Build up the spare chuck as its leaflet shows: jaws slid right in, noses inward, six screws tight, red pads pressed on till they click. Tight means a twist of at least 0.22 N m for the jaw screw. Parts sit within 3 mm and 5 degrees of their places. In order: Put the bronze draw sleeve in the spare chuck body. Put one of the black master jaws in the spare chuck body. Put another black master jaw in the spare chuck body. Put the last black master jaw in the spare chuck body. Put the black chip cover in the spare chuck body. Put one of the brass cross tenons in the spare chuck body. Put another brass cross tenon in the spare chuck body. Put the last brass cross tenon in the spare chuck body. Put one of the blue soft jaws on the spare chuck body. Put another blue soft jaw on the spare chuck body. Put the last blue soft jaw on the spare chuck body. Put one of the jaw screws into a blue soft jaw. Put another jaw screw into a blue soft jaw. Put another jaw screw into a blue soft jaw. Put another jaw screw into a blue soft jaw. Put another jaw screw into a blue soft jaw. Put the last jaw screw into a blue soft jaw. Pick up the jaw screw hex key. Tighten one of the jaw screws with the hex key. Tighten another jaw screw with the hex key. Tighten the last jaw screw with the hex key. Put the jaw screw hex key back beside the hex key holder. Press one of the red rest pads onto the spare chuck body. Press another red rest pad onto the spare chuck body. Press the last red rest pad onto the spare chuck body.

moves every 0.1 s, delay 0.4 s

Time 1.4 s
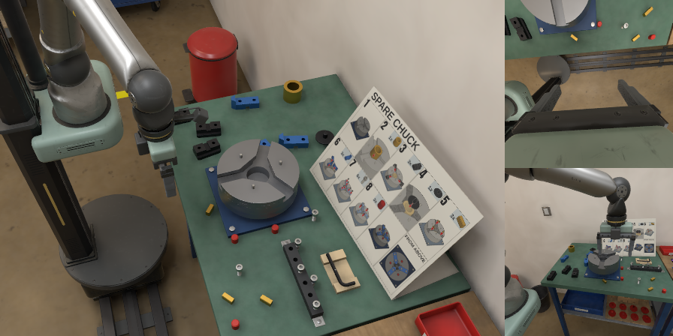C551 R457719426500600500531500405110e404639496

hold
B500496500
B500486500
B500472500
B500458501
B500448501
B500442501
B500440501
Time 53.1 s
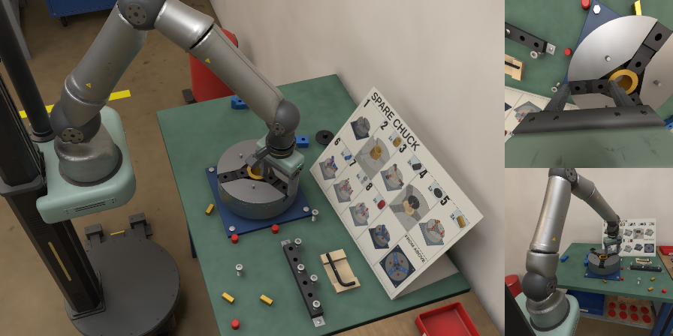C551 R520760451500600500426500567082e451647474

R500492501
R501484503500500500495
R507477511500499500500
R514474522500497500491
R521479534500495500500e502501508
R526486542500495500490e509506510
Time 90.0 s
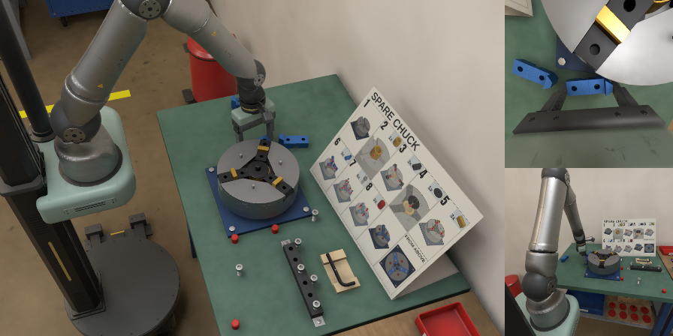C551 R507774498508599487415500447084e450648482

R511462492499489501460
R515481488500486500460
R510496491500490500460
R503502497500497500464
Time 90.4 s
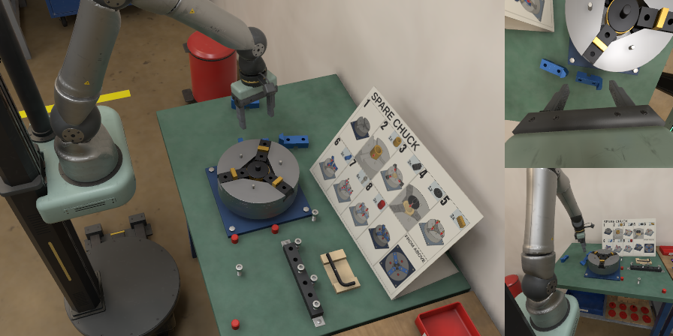C551 R508747497509599487417500444074e433638478

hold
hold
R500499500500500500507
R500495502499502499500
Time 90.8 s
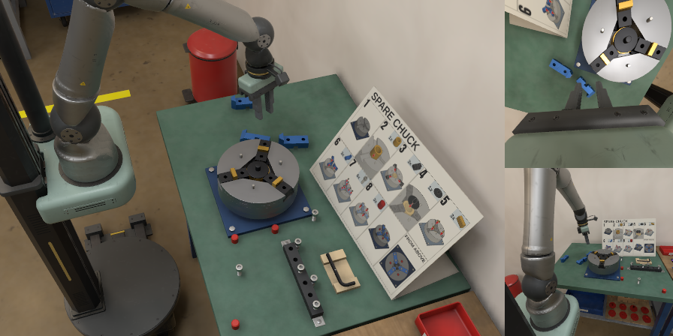C551 R512742493510599489425500434000e432638476

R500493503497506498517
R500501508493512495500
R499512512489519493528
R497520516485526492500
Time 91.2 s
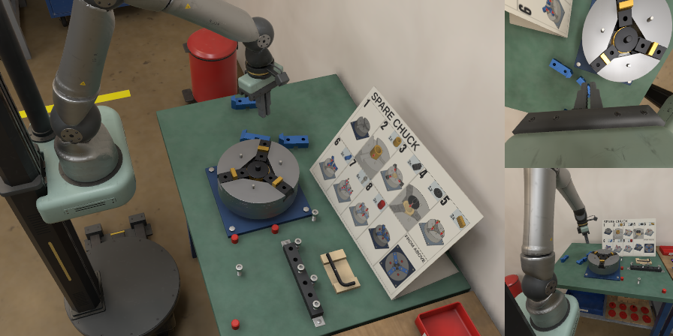C551 R512741494511599488424500435004e431638477

R496524518481531492527
R495526520478533493500
R493529521477534495516
R493536518480530498500
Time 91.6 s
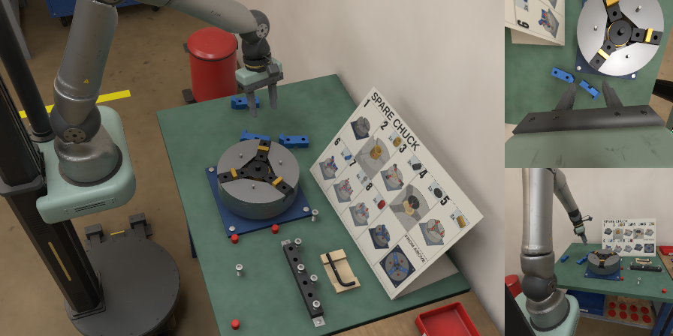C551 R511745498513594469409499458049e436640484

R494542515484523500504
R496543509490515501500
R497539506495508501500e522531515
R499529501
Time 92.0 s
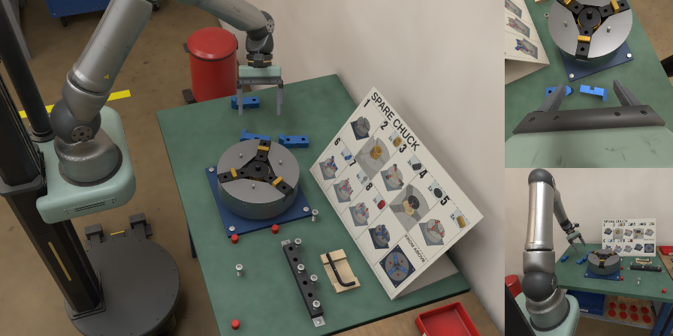C551 R509756506499580441400500501093e448650500

R500519500
R500509500
hold
R500500500
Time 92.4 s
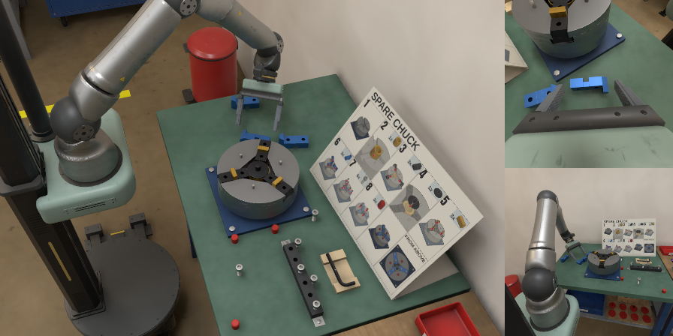C551 R507774510485571432402500521097e462668513

hold
hold
hold
hold
R500503497
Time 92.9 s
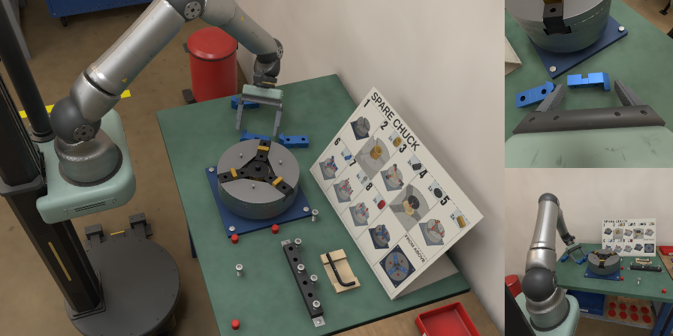C551 R507777510485572432402500521097e464671514

R499506494
R498507492500499500500
R498507492500499499497
R499507493
R499506495
R499503497
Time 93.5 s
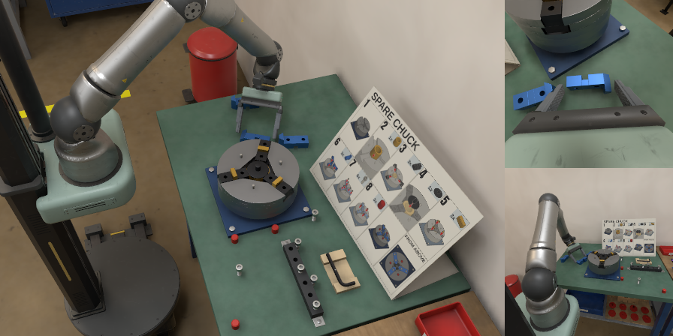C551 R507779508486572432402500520097e464671514

hold
hold
R501500500500500500460
R500500500500500500460
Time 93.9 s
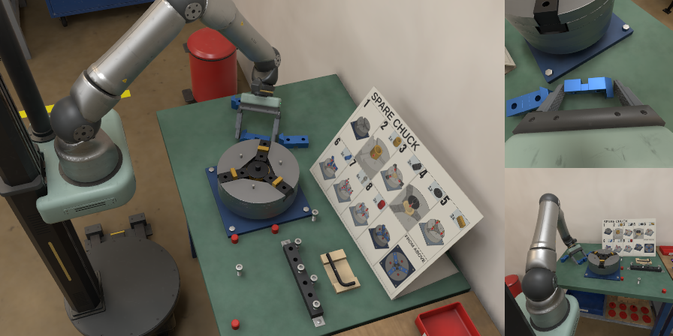C551 R506782505487572432402501520094e464671513

R500500500500500500460
R500500500500500500490
R500500500500500500490
R500500500500500500490
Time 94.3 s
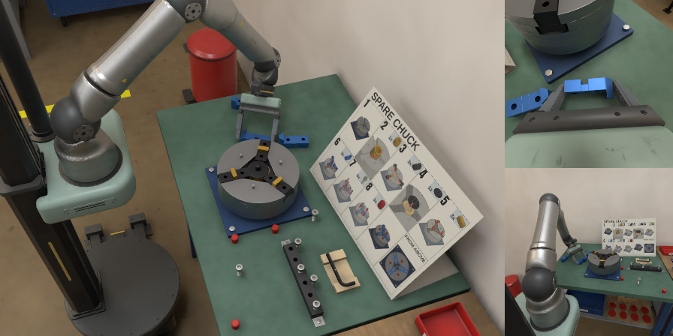C551 R507782505487572432402501520084e464671513

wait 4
R500493501501501500500
R499487502505503499500
R498490505513507497500
R498497509522511494500
R498501512529515490500
R498501514533518487500
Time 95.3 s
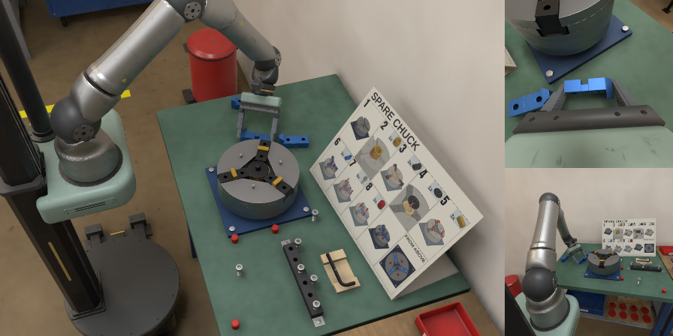C551 R506779506486574435402501522084e463669512

R500501515534519484500
R502500515533519482500e483475457
R503498515532519479500e483479458
R504496514531519477500
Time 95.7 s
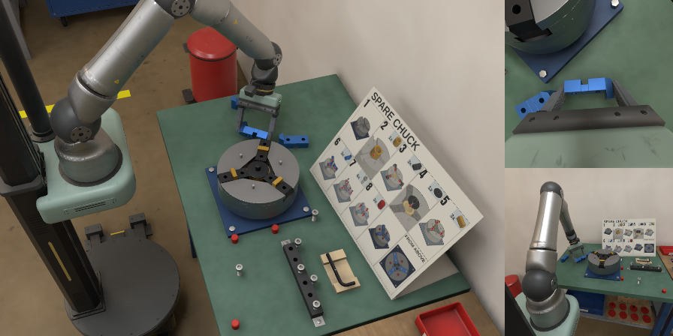C551 R505779511488595472409501542084e458657497

R504495513528518475500
R505495509525518474500
R504495507520516476500
R503496505516513480500
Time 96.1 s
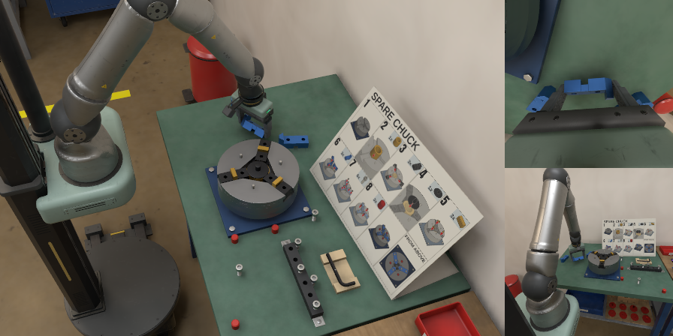C551 R507778518518597519426500567084e451648480

R502502504510508487500
R501507502505504494500
R500506501
R499503500500500499500
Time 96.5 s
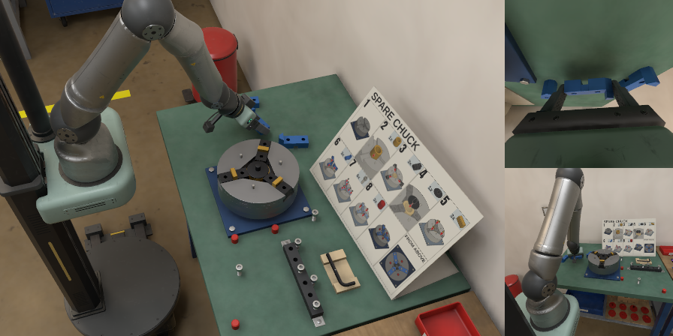C551 R509776521556574537444501583084e455651467

hold
hold
hold
hold
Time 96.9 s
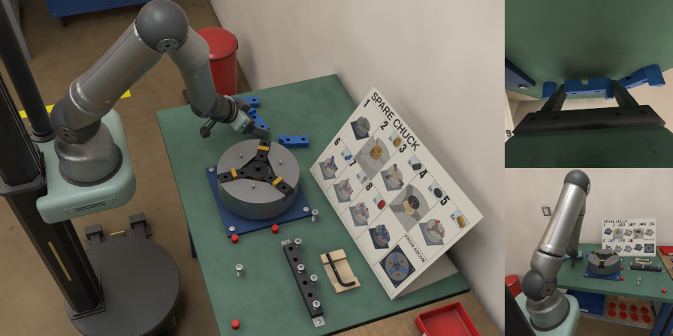C551 R509778521561569538447500585084e460655466

hold
R500501500
R500503500
R500505500
R499505499
R499505499
R500505499500501500500
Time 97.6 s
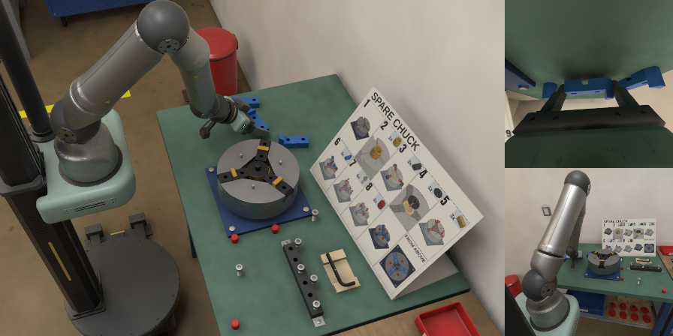C551 R509779521561569538447501585084e460655466

R500504500
hold
hold
R500501500500500500511
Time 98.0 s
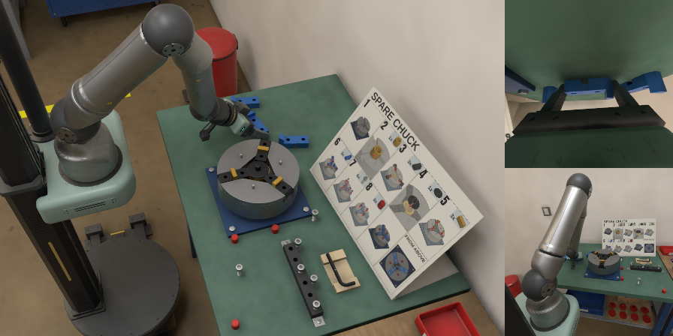C551 R509782521561569538447500585084e463657466

hold
hold
hold
hold
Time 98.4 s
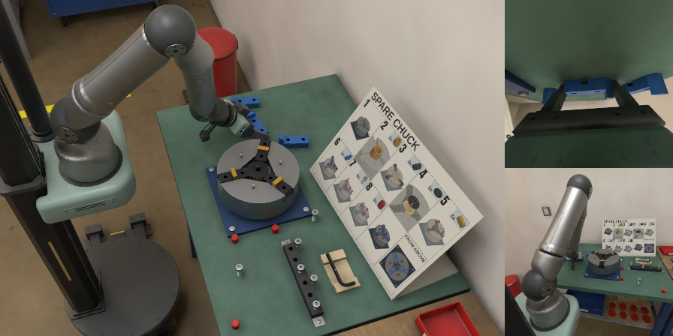C551 R509782521562569537448501585084e463657466

hold
R495494497
R491489495
R494485496499499500500
R498483499499497502493
R500483502497488505500e479486482
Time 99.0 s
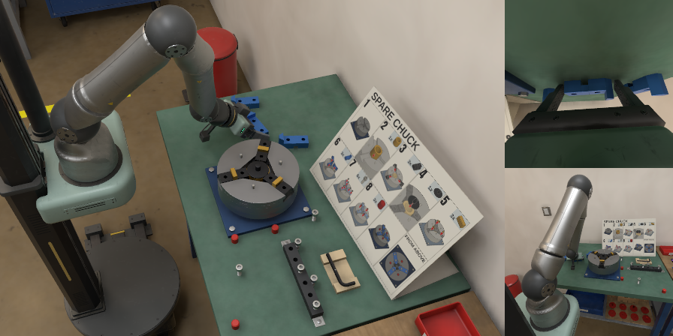C551 R509782521562569537448501585095e463658466

R499486504493477509483e483492471
R500493504489469511500
R499499503486464511491
R500501500483462510500
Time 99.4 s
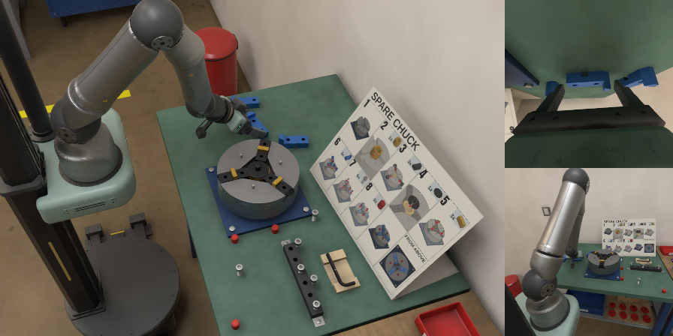C551 R506775520558571539444501583088e454650462

R500501499482462508491
R501501500481463505500
R502501499481463503491
R503500498481463500500e515509518
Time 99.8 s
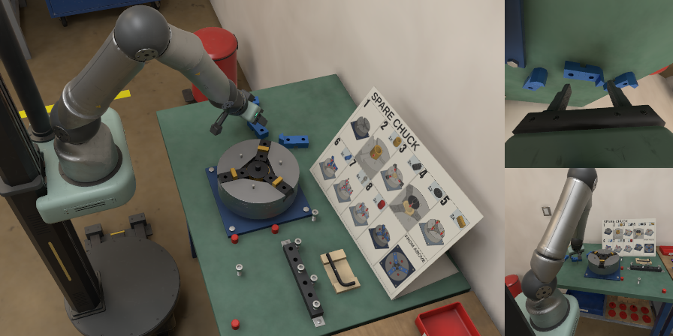C551 R506773521525586544412501547069e454653452

R504500497482464497494
R504500498484469496500
R504501498487476496500
R503505499493485497500
